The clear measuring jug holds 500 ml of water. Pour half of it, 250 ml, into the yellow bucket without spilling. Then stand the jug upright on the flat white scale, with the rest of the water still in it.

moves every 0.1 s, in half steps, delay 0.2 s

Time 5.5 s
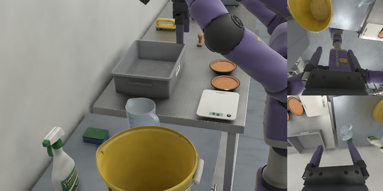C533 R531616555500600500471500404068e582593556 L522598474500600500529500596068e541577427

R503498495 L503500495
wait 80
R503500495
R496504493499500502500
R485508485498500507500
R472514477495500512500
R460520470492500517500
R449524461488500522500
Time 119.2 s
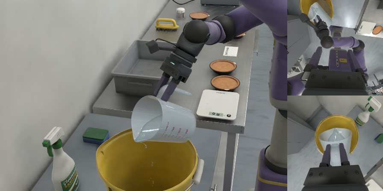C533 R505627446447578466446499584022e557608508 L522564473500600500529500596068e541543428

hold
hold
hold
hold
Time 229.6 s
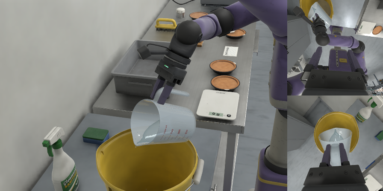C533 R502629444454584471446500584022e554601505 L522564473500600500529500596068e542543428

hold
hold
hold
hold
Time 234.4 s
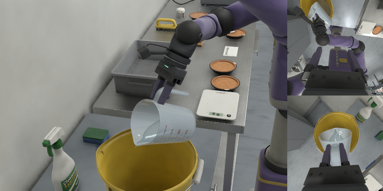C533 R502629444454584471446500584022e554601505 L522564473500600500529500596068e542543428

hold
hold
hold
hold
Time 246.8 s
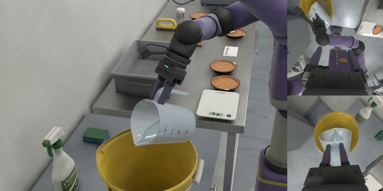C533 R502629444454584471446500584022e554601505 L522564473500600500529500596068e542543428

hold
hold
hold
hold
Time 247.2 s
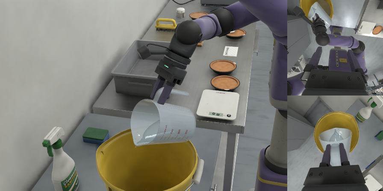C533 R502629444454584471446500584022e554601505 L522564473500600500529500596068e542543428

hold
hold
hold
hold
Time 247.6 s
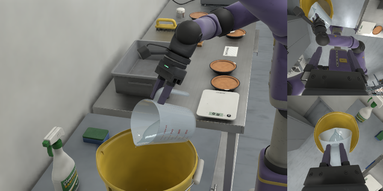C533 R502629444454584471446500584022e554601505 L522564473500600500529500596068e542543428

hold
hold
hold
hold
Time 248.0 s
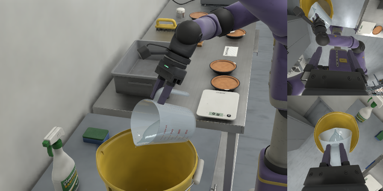C533 R502629444454584471446500584022e554601505 L522564473500600500529500596068e542543428

hold
hold
hold
hold
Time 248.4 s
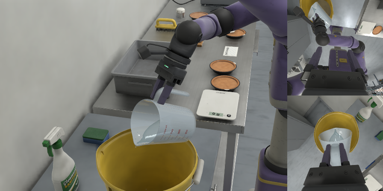C533 R502629444454584471446500584022e554601505 L522564473500600500529500596068e542543428

hold
hold
hold
hold
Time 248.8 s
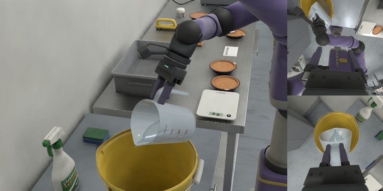C533 R502629444454584471446500584022e554601505 L522564473500600500529500596068e542543428

hold
hold
hold
hold
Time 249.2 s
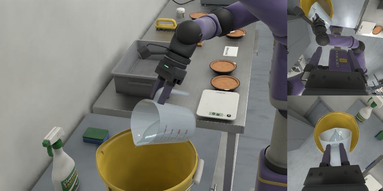C533 R502629444454584471446500584022e554601505 L522564473500600500529500596068e542543428

hold
hold
hold
hold
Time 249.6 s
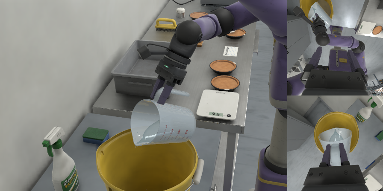C533 R502629444454584471446500584022e554601505 L522564473500600500529500596068e542543428

hold
hold
hold
hold
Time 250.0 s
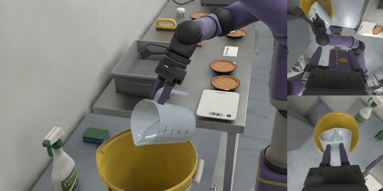C533 R502629444454584471446500584022e554601505 L522564473500600500529500596068e542543428

hold
hold
hold
hold
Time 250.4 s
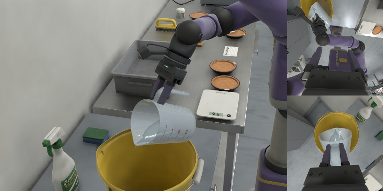C533 R502629444454584471446500584022e554601505 L522564473500600500529500596068e542543428

hold
hold
hold
hold
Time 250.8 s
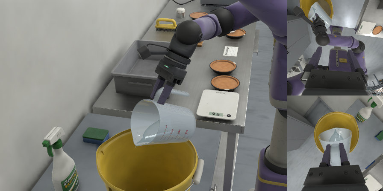C533 R502629444454584471446500584022e554601505 L522564473500600500529500596068e542543428

hold
hold
hold
hold
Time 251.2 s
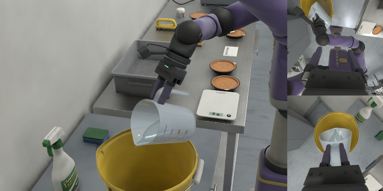C533 R502629444454584471446500584022e554601505 L522564473500600500529500596068e542543428

hold
hold
hold
hold
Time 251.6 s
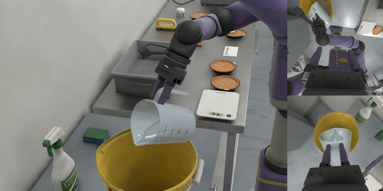C533 R502629444454584471446500584022e554601505 L522564473500600500529500596068e542543428

hold
hold
hold
hold
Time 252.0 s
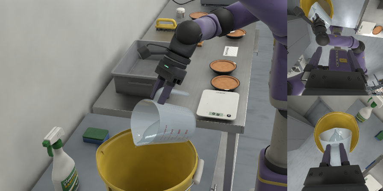C533 R502629444454584471446500584022e554601505 L522564473500600500529500596068e542543428

hold
hold
hold
hold
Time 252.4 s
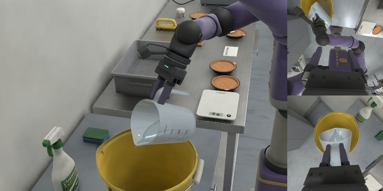C533 R502629444454584471446500584022e554601505 L522564473500600500529500596068e542543428

hold
hold
hold
hold
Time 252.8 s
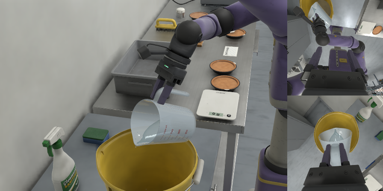C533 R502629444454584471446500584022e554601505 L522564473500600500529500596068e542543428

hold
hold
hold
hold
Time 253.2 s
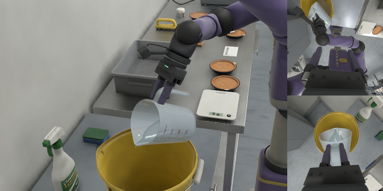C533 R502629444454584471446500584022e554601505 L522564473500600500529500596068e542543428

hold
hold
hold
hold
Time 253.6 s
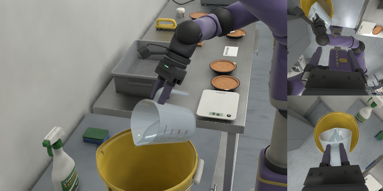C533 R502629444454584471446500584022e554601505 L522564473500600500529500596068e542543428

hold
hold
hold
hold
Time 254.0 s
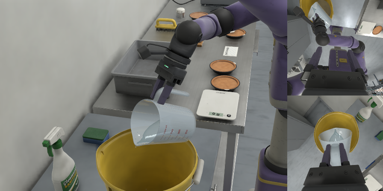C533 R502629444454584471446500584022e554601505 L522564473500600500529500596068e542543428

hold
hold
hold
hold
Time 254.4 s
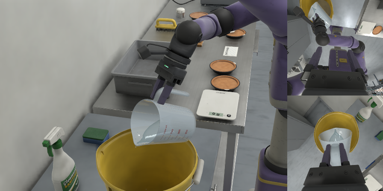C533 R502629444454584471446500584022e554601505 L522564473500600500529500596068e542543428

hold
hold
hold
hold
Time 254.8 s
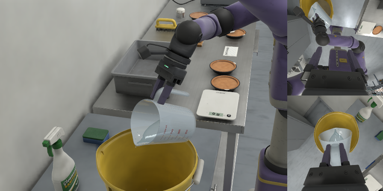C533 R502629444454584471446500584022e554601505 L522564473500600500529500596068e542543428

hold
hold
hold
hold
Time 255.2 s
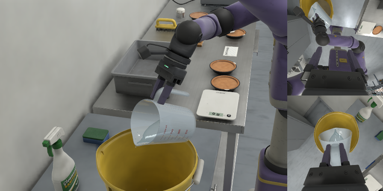C533 R502629444454584471446500584022e554601505 L522564473500600500529500596068e542543428

hold
hold
hold
hold
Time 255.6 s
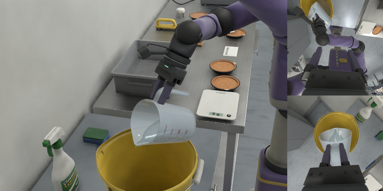C533 R502629444454584471446500584022e554601505 L522564473500600500529500596068e542543428

hold
hold
hold
hold
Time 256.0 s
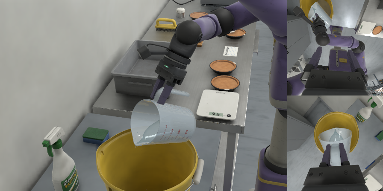C533 R502629444454584471446500584022e554601505 L522564473500600500529500596068e542543428

hold
hold
hold
hold
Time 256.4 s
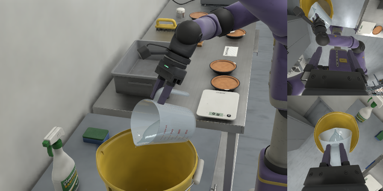C533 R502629444454584471446500584022e554601505 L522564473500600500529500596068e542543428

hold
hold
hold
hold
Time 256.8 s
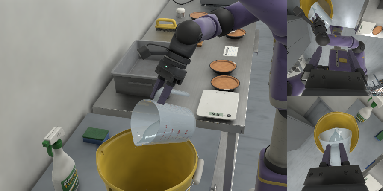C533 R502629444454584471446500584022e554601505 L522564473500600500529500596068e542543428

hold
hold
hold
hold
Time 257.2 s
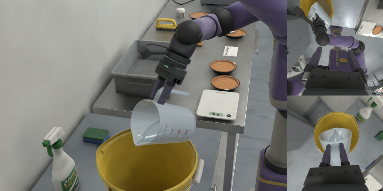C533 R502629444454584471446500584022e554601505 L522564473500600500529500596068e542543428

hold
hold
hold
hold
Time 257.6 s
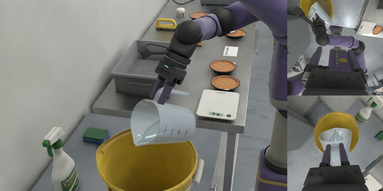C533 R502629444454584471446500584022e554601505 L522564473500600500529500596068e542543428

hold
hold
hold
hold
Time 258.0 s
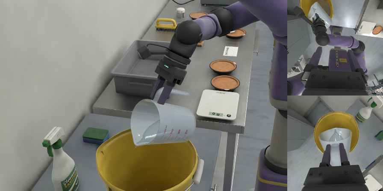C533 R502629444454584471446500584022e554601505 L522564473500600500529500596068e542543428

hold
hold
hold
hold
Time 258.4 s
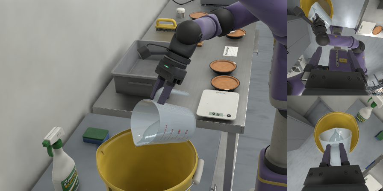C533 R502629444454584471446500584022e554601505 L522564473500600500529500596068e542543428

hold
hold
hold
hold
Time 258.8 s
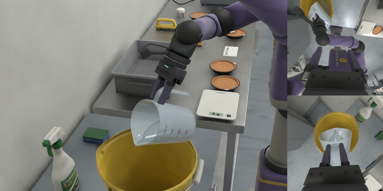C533 R502629444454584471446500584022e554601505 L522564473500600500529500596068e542543428

hold
hold
hold
hold
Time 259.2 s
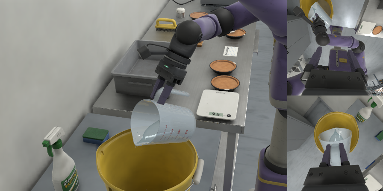C533 R502629444454584471446500584022e554601505 L522564473500600500529500596068e542543428

hold
hold
hold
hold
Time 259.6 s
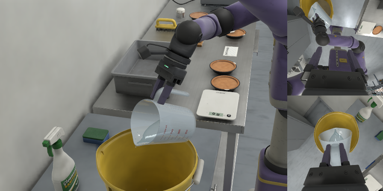C533 R502629444454584471446500584022e554601505 L522564473500600500529500596068e542543428

hold
hold
hold
hold
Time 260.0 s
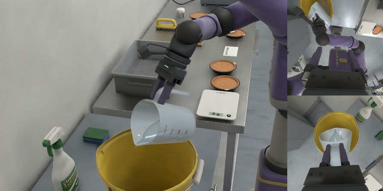C533 R502629444454584471446500584022e554601505 L522564473500600500529500596068e542543428

hold
hold
hold
hold
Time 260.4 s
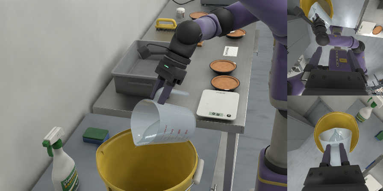C533 R502629444454584471446500584022e554601505 L522564473500600500529500596068e542543428

hold
hold
hold
hold
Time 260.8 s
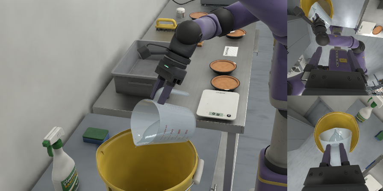C533 R502629444454584471446500584022e554601505 L522564473500600500529500596068e542543428

hold
hold
hold
hold
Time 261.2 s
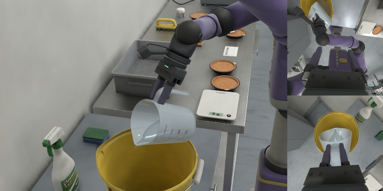C533 R502629444454584471446500584022e554601505 L522564473500600500529500596068e542543428

hold
hold
hold
hold
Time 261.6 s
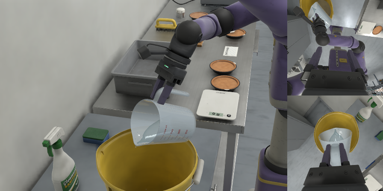C533 R502629444454584471446500584022e554601505 L522564473500600500529500596068e542543428

hold
hold
hold
hold
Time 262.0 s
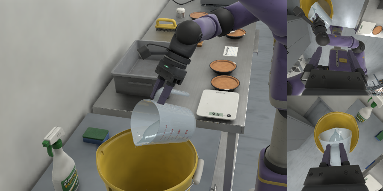C533 R502629444454584471446500584022e554601505 L522564473500600500529500596068e542543428

hold
hold
hold
hold
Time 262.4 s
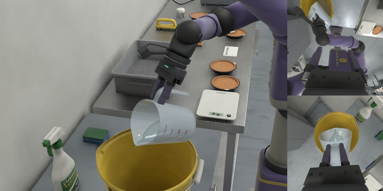C533 R502629444454584471446500584022e554601505 L522564473500600500529500596068e542543428

hold
hold
hold
hold
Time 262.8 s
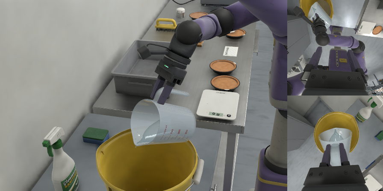C533 R502629444454584471446500584022e554601505 L522564473500600500529500596068e542543428

hold
hold
hold
hold
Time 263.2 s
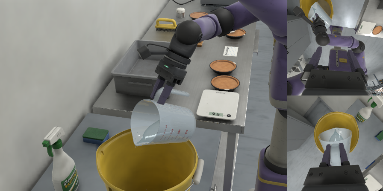C533 R502629444454584471446500584022e554601505 L522564473500600500529500596068e542543428

hold
hold
hold
hold
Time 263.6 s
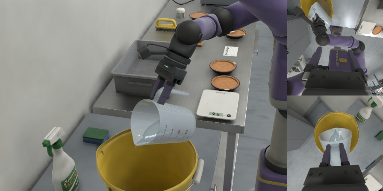C533 R502629444454584471446500584022e554601505 L522564473500600500529500596068e542543428

hold
hold
hold
hold
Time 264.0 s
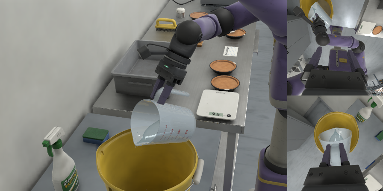C533 R502629444454584471446500584022e554601505 L522564473500600500529500596068e542543428

hold
hold
hold
hold
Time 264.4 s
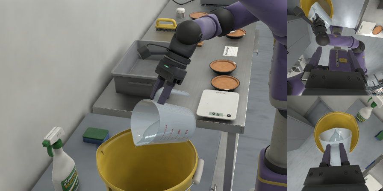C533 R502629444454584471446500584022e554601505 L522564473500600500529500596068e542543428

hold
hold
hold
hold
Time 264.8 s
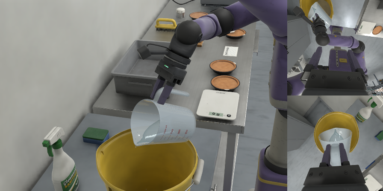C533 R502629444454584471446500584022e554601505 L522564473500600500529500596068e542543428

hold
hold
hold
hold
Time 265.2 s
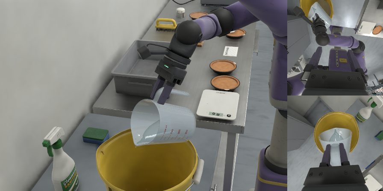C533 R502629444454584471446500584022e554601505 L522564473500600500529500596068e542543428

hold
hold
hold
hold
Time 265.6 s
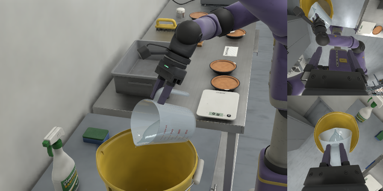C533 R502629444454584471446500584022e554601505 L522564473500600500529500596068e542543428

hold
hold
hold
hold
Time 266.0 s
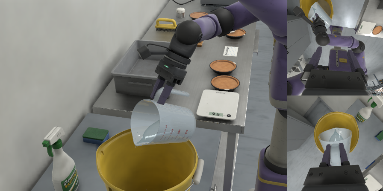C533 R502629444454584471446500584022e554601505 L522564473500600500529500596068e542543428

hold
hold
hold
hold
